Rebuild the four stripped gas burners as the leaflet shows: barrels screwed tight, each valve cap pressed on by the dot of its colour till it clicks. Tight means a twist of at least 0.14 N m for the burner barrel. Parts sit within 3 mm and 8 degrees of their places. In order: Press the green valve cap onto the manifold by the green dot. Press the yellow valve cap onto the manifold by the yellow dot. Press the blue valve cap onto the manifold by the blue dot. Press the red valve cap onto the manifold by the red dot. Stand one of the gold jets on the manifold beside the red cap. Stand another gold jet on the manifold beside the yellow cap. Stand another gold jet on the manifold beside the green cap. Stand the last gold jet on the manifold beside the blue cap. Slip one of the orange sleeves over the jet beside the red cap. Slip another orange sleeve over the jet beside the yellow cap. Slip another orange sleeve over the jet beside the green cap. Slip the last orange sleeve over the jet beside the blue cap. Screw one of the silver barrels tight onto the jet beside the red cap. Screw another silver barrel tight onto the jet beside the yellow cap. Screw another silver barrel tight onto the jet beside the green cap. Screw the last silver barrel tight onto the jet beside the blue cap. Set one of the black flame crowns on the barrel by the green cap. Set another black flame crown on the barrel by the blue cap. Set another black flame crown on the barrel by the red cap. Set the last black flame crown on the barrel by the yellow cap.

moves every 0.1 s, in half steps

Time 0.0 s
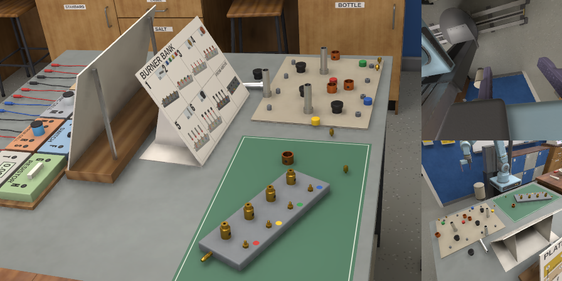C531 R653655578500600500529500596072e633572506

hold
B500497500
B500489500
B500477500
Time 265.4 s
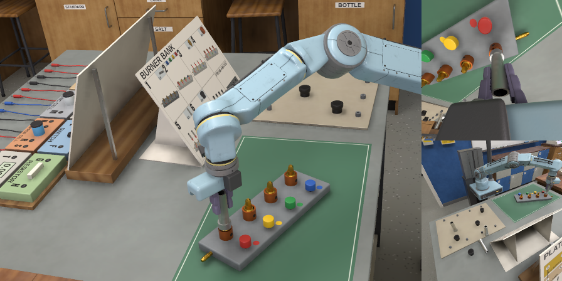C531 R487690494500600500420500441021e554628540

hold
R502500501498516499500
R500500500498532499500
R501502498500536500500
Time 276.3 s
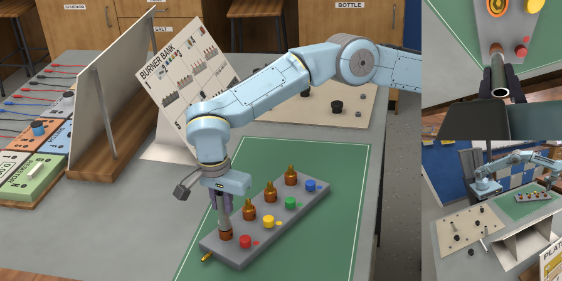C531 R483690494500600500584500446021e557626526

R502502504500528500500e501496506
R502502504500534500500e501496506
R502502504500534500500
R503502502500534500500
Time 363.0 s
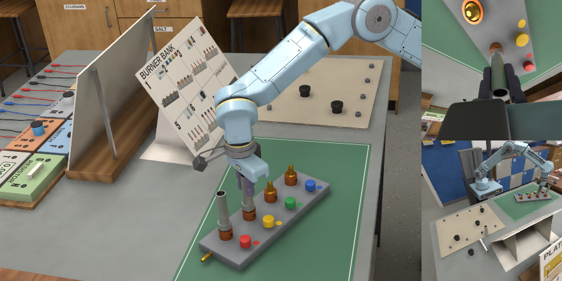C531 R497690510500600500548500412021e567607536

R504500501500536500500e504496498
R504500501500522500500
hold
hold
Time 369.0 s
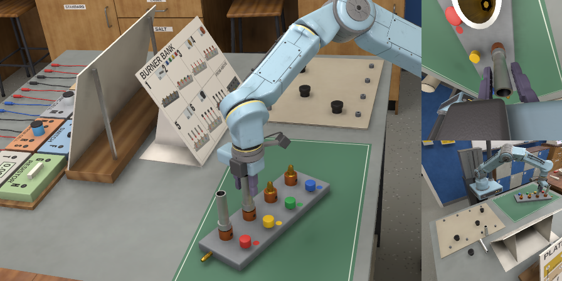C531 R501690505500600500429500571031e561613554

R504498505500462500500
R504500505500462500500
R502500504500462500500
R501500506500462500500
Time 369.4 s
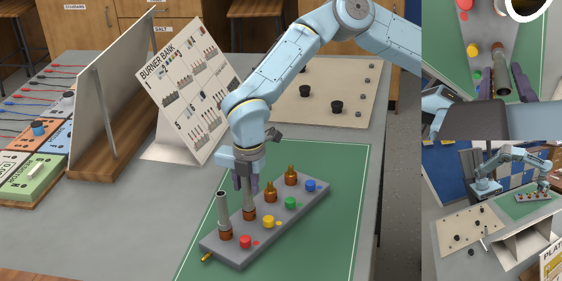C531 R502690506500600500410500544031e561613556

R501500506500462500500
R502500504500462500500e497506515
R500500503500462500500
R499502504500462500500
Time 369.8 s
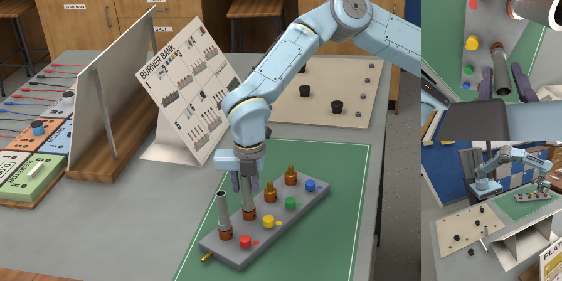C531 R502690507500600500401500516031e560614558

R499500504500462500500
R501500506500462500500
R501500506500462500500
R499500504500462500500
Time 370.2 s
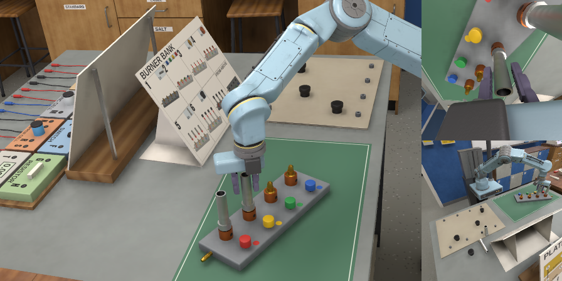C531 R502690508500600500401500490031e560615560

R499500504500462500500
R498500506500462500500
R499500504500462500500
R498500503500464500500
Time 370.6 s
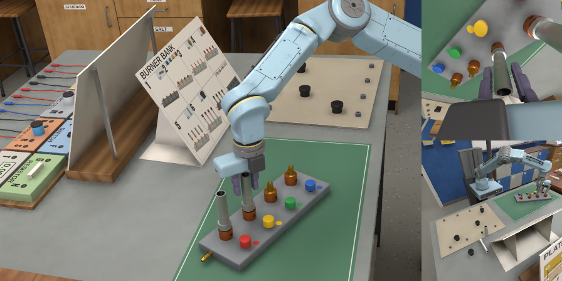C531 R502690509500600500408500462031e560615561

R498500503500462500500e496510512
R495500504498462499500
R493500503498462499500
R493500500500464500500
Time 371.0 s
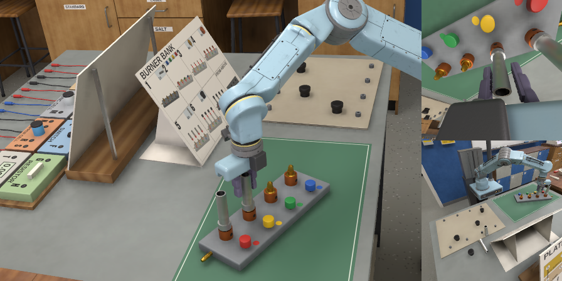C531 R501690510500600500425500434031e559617563

R494500498500466500500
R497500498500478500500
R498500499
hold
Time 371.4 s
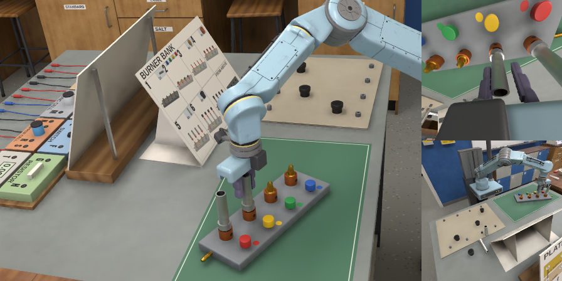C531 R500690510500600500434500425031e558618562

R498500499500500500481
hold
hold
hold
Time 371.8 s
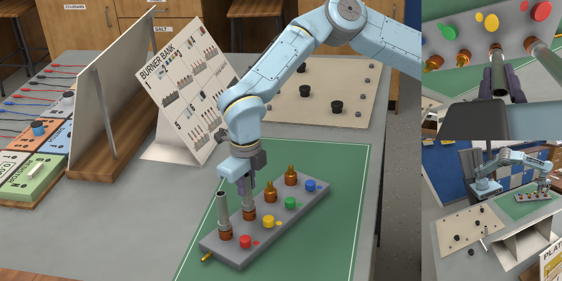C531 R500690510500600500435500424021e558618562

hold
hold
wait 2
R501500498500518500500
R502500497500534500500
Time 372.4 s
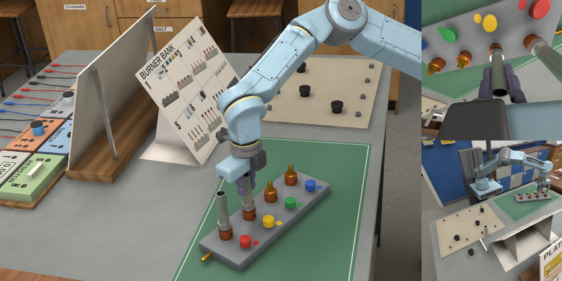C531 R500690509500600500431500428021e559618562

R502500497500540500500
R502500497500540500500
R502500497500538500500
R501500498500538500500e501500498
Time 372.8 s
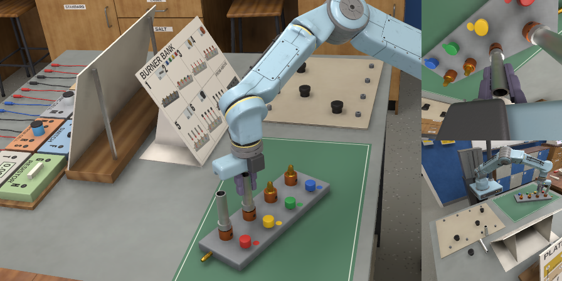C531 R501690509500600500411500454021e559616561

R501500498500540500500
R501500498500540500500
R501500498500538500500
R501500498500538500500
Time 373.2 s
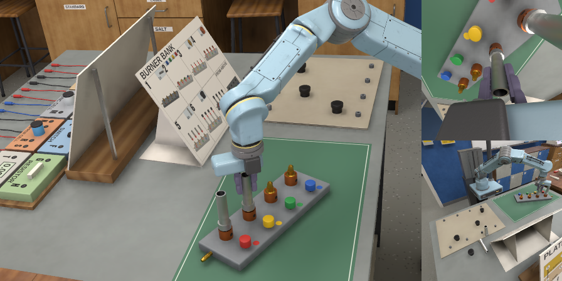C531 R501690508500600500402500482021e560616560

R500500497500540500500
R500500497500540500500
R500500497500538500500e500498497
R501500498500538500500e500500497
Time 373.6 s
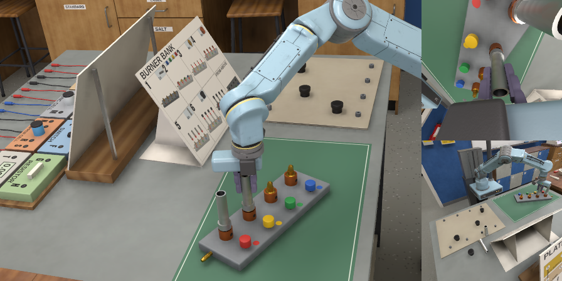C531 R501690507500600500400500508021e560615558

R501500498500540500500e501498496
R501500498500540500500
R501502498500540500500
R501502498500538500500
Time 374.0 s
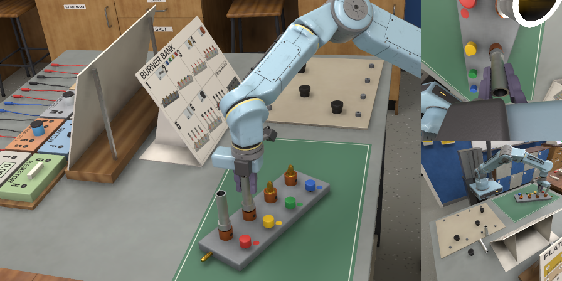C531 R501690506500600500409500541021e560614557

R501502498500538500500
R501502498500540500500
R500500497500540500500
R500500497500540500500
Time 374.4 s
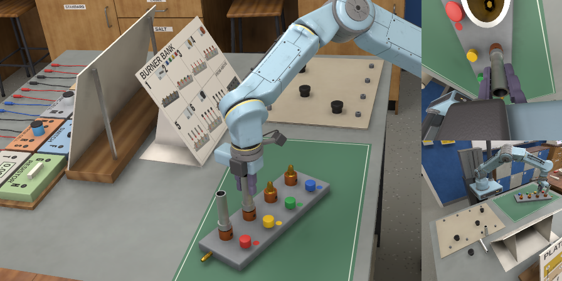C531 R500690506500600500425500566021e561614555

R500500497500538500500
R501502498500538500500
R500502497500538500500e500500497
R500500497500538500500e498502496
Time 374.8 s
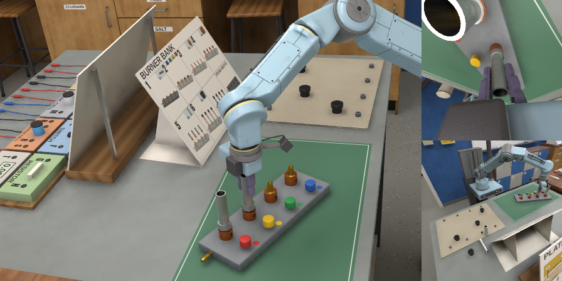C531 R500690505500600500447500585021e561613553

R498500499500540500500
R498500499500540500500
R498500499500538500500
R500500497500538500500
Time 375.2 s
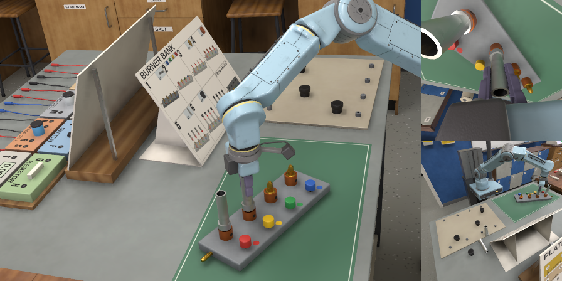C531 R499690505500600500474500597021e561613551

R500500497500540500500
R498500499500538500500
R498500499500538500500
R498500499500540500500
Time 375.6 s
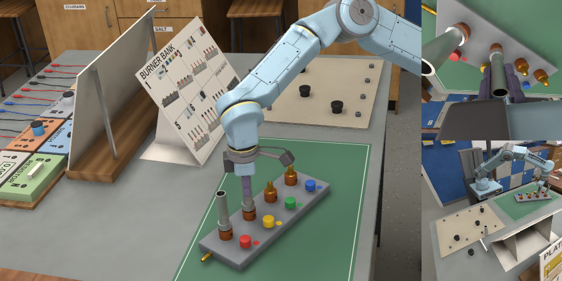C531 R498690505500600500504500600021e562612549

R498500499500540500500
R498500499500538500500e498502496
R498502499500538500500
R498502499500538500500
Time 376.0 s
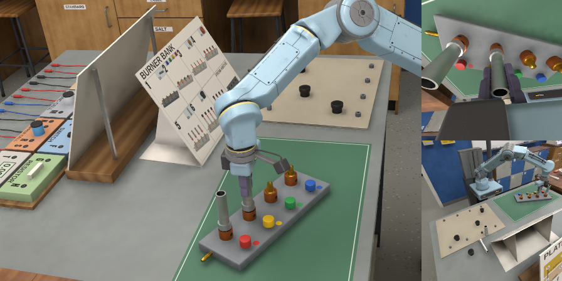C531 R498690505500600500533500594021e562612548

R500502500500538500500
R500502500500538500500
R500502500500540500500
R500502500500538500500
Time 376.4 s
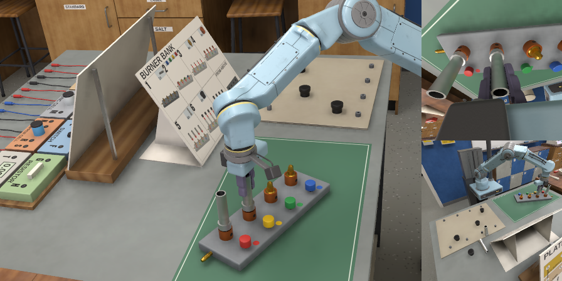C531 R497690505500600500559500580021e562612546

R500502500500538500500
R500502500500540500500
R500502500500540500500
R500502500500538500500
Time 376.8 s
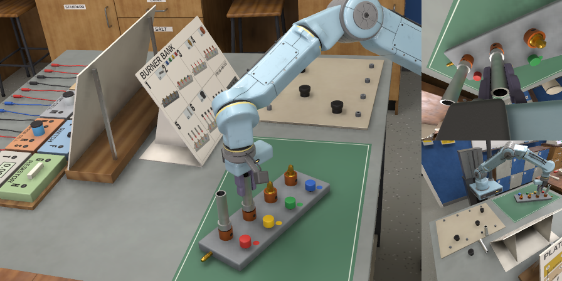C531 R496690506500600500580500559021e563611545

R500502500500538500500
R500502500500538500500e500500500
R500502500500538500500
R500500500500538500500
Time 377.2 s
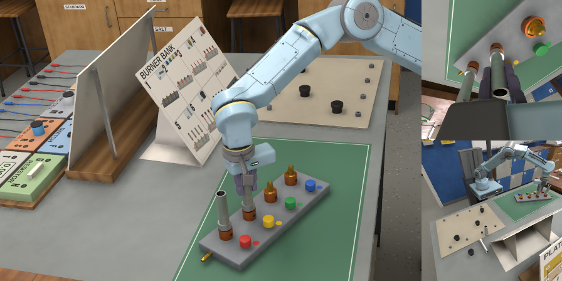C531 R496691507500600500594500534021e563611544

R500500500500538500500
R500500500500540500500
R500500500500538500500
R500500500500538500500
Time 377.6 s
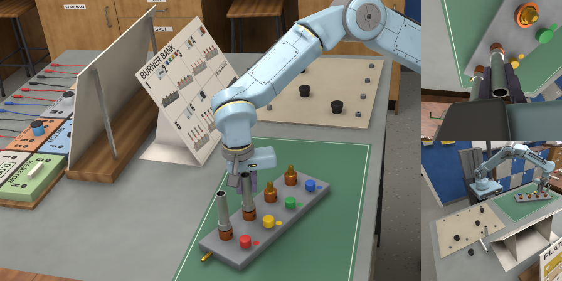C531 R496691507500600500600500505021e563610542

R502500501500538500500
R502500501500538500500
R502500501500538500500
R502500501500538500500
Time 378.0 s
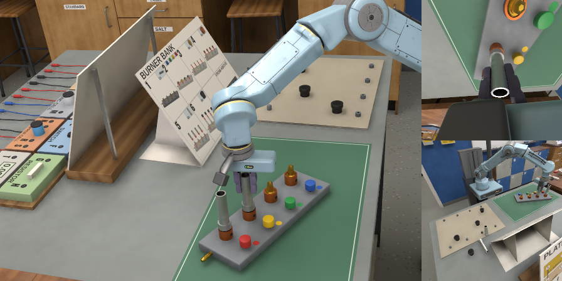C531 R496691508500600500597500475021e564609540

R500500500500540500500
R500500500500540500500
R500500500500540500500e501498498
R500500500500538500500
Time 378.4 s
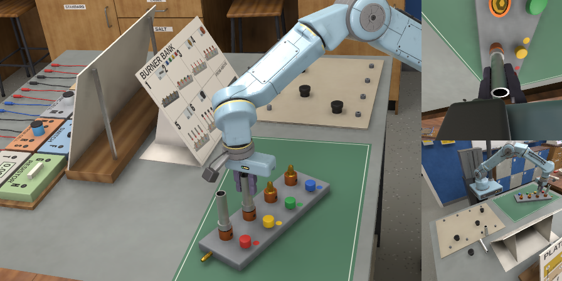C531 R496691509500600500587500451021e565609539

R500500500500524500500
hold
hold
R501500498500514500500
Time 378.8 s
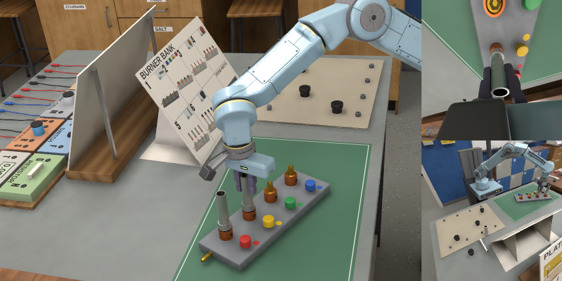C531 R496691509500600500582500442021e565608539

R500500500500524500500
R502500501500528500500
R502500501500528500500
R502500501500518500500
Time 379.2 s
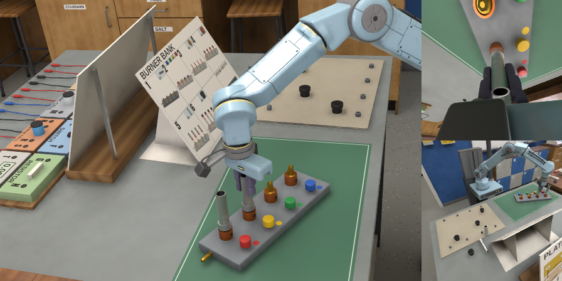C531 R496691509500600500569500428022e566608538

hold
hold
R503500500500512500500
R503500500500522500500
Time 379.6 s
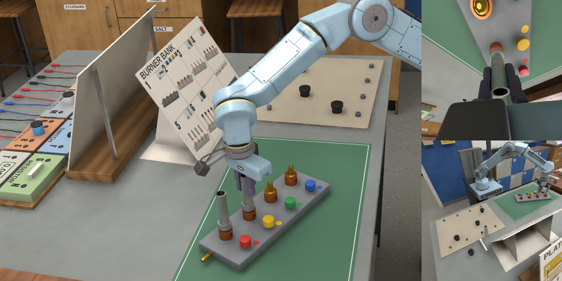C531 R496691509500600500566500425022e566608537

R503502500500524500500
R502502501500522500500
R502502501500514500500
hold
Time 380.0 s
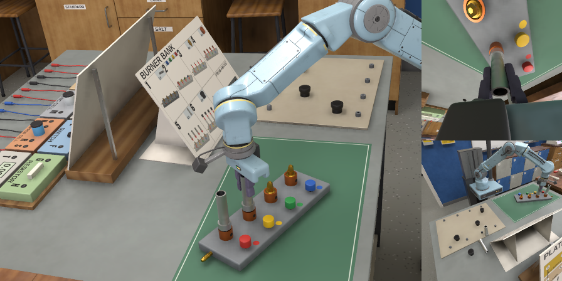C531 R497691510500600500555500416022e566607536

hold
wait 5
R500502500500500500515
hold
hold
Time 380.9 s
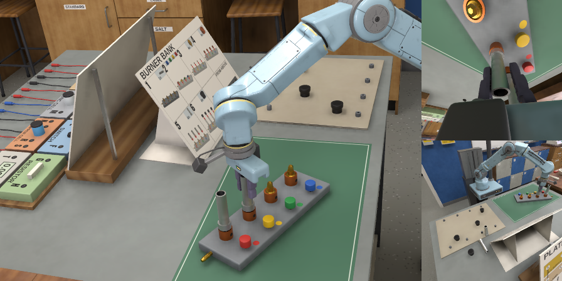C531 R497691510500600500555500416035e566607536

R501500498
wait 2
R499498502
R499494504
R499478504
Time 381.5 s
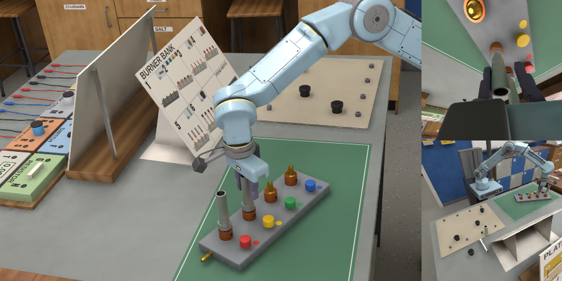C531 R496690510500600500555500416037e566607536

R499462502
R500448500
R500440500
R502440514500494500500
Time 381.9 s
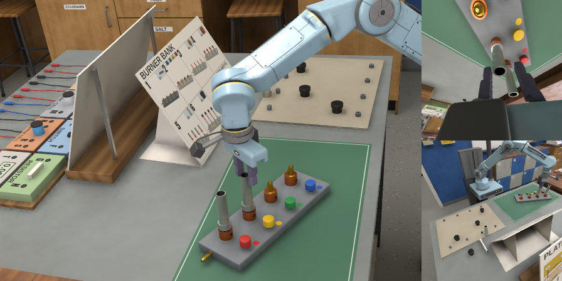C531 R496680510500600500555500416037e569604537

R505450531500486500500
R507472549500476500500e514480539
R509490563500466500500
R510502571500464500500
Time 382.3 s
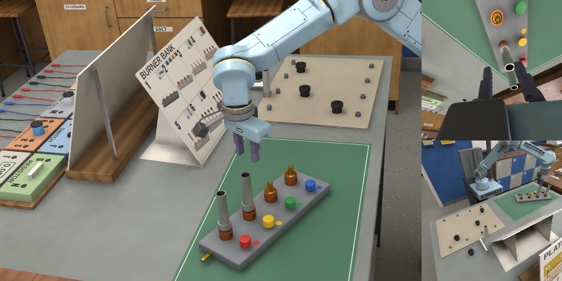C531 R498673520500600500569500427037e573599544

R513502568500464500500
R511504570500462500500
R511504574501462498500
R511502574501464498500
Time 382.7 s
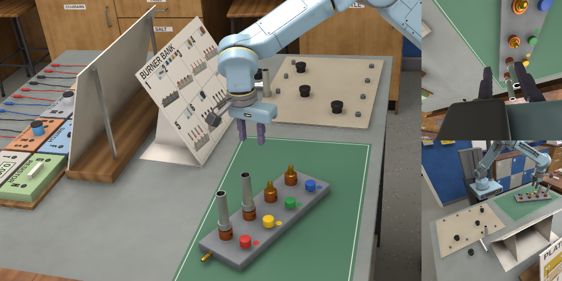C531 R500673534500600500585500447037e576596554

R510500571500464500500
R511500570500464500500
R513502568500464500500
R513502571500464500500e514496549
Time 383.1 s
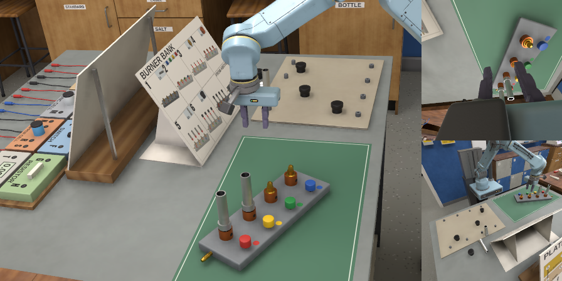C531 R503674551500600500597500476037e579594563

R511500570500464500500
R511500570500464500500
R510500569501462498500
R511500570501464498500
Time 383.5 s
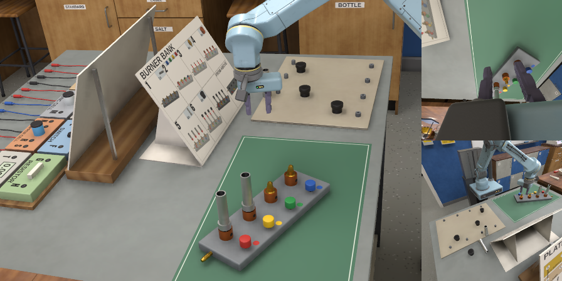C531 R505674567500600500600500503037e582593572

R513500571500464500500
R513500568500464500500
R512502565500464500500
R511506567500462500500
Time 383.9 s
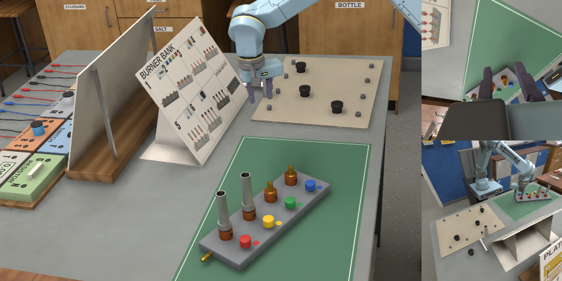C531 R508674582500600500595500531037e585594581

R511506570500462500500
R510504569500464500500e512512545
R510502571500464500500
R512502573500464500500
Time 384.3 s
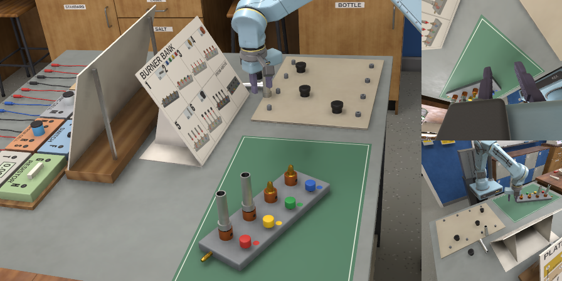C531 R511675597500600500582500557037e587596590

R511502570500464500500
R511502570502464501500
R511502567502464501500
R511504567500462500500
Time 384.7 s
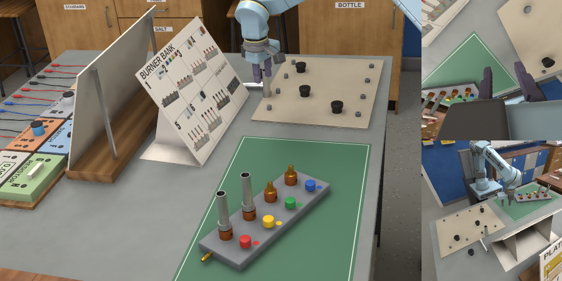C531 R513675611500600500566500575037e589599598

R511502570500462500500
R511500570500464500500
R511500570500464500500
R510502571500464500500e508526540
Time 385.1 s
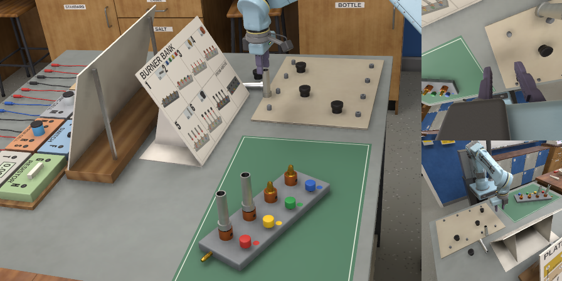C531 R515675628500600500540500592037e591603605

R513504571500464500500
R510504569500464500500
R510502569502462501500
R509504570502464501500
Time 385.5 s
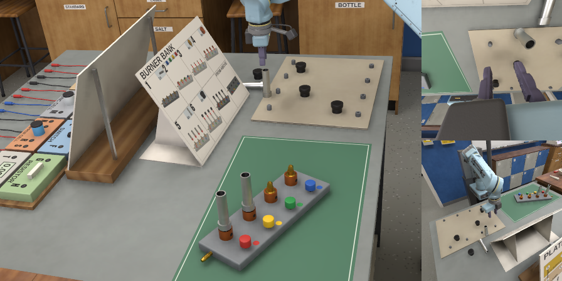C531 R518676643500600500512500599037e592609613

R510504569500466500500
R508510557501468498500
R507516545500474500500
R505530528500486500500
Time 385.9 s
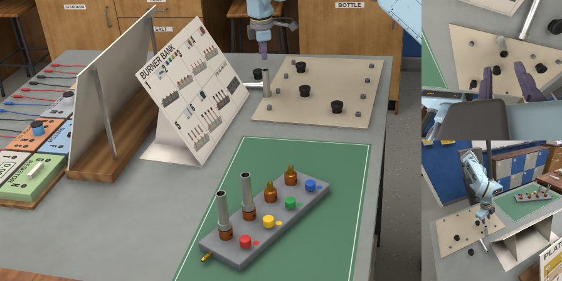C531 R520678655500600500490500600037e591616618

R501542516
R499538504
R501528498
R501514498
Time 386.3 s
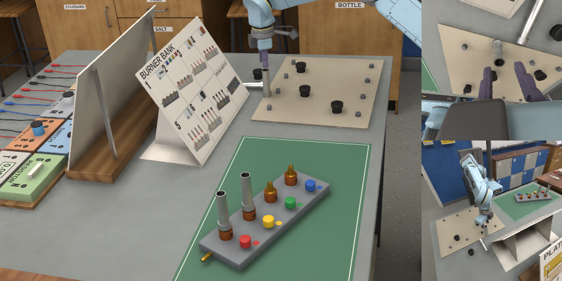C531 R520685658500600500486500599037e591619621

hold
hold
R502508501
R503518502
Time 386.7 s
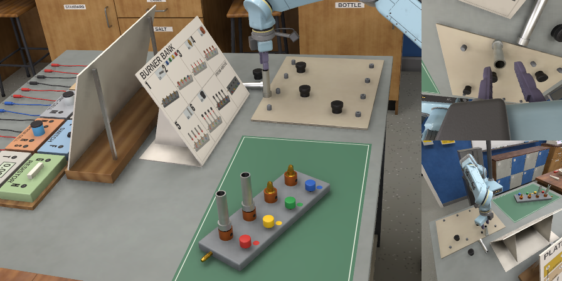C531 R520688658500600500487500599037e591619621

R503526502e506510512
R502530501e505514513
R500536503
R499538502
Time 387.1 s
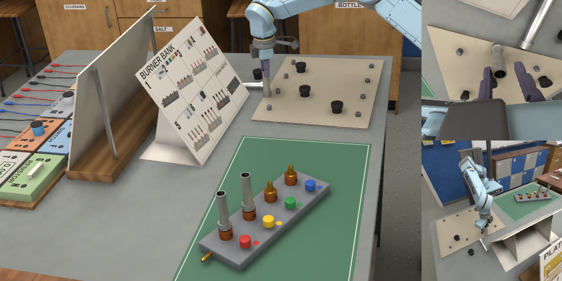C531 R521695658500600500487500599037e591622623

R500534500
R502528501
R500522503
R499516502
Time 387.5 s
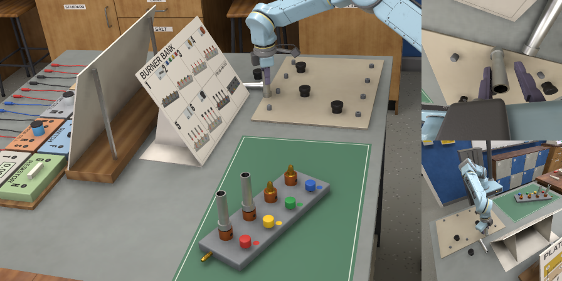C531 R521701659500600500487500599037e591625625

R497508500
hold
hold
R500500500500498500476
hold
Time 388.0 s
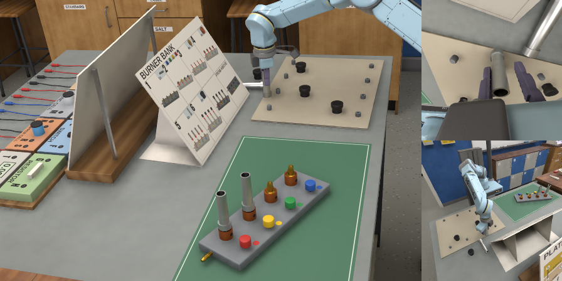C531 R520701659500600500487500599037e590626625

hold
hold
hold
hold
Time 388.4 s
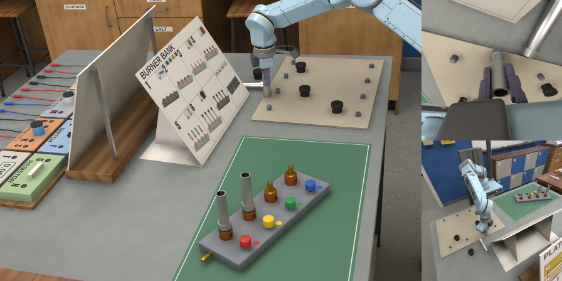C531 R520701659500600500486500599022e590626625

hold
hold
R502484501
R502466501
R503448500
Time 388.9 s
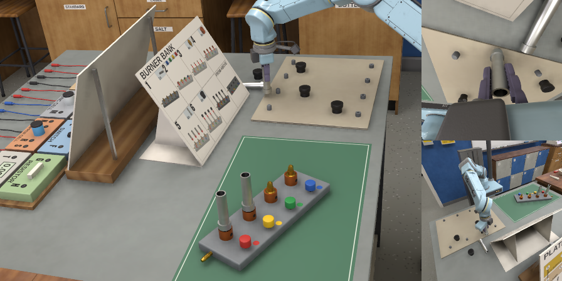C531 R521698659500600500486500599022e591624624

R501438496
R499432484500498500500
R500434473500494500500
R498452464500482500500
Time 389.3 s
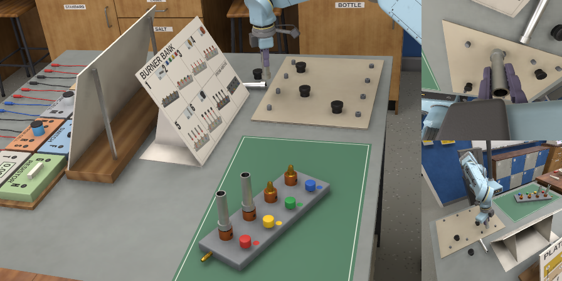C531 R521684656500600500484500599022e592617620

R496472460500470500500
R495488455500462500500
R496494450500462500500e512482494
R497496446500464500500
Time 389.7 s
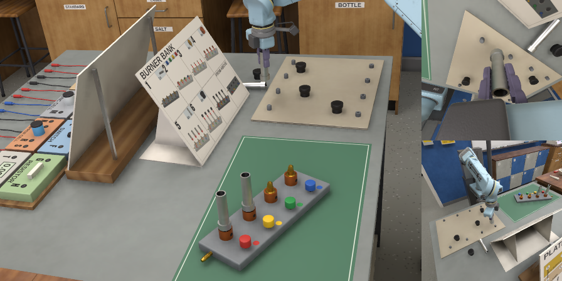C531 R520680644500600500456500590022e594611617

R496496443500464500500
R494496439500462500500
R495498442500462500500
R496500443500462500500
